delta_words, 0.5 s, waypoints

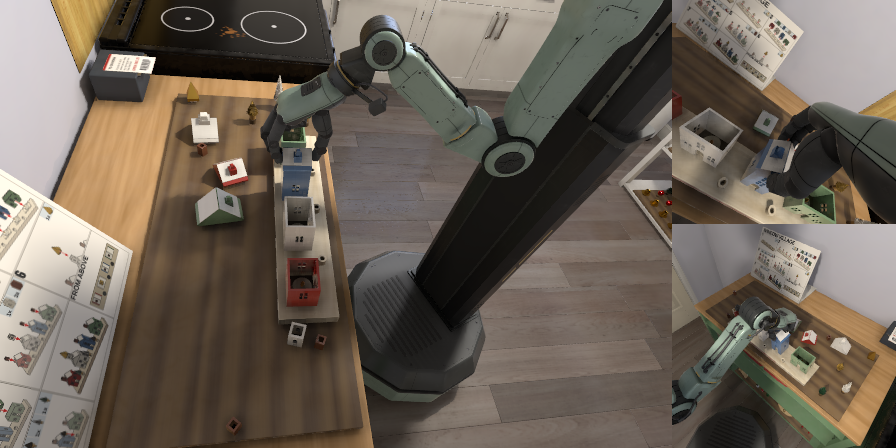R 2 543 601, -1 100 -2, -99 -2 -12, 53, tips 20 19 149, 31 92 150, 8 92 150, -13 52 68. Base. Camera 695, 12 78 61, 99 -15 0

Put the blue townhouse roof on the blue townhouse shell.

R tipaway 1 open 5t500497500i500502500m500502500r500499500
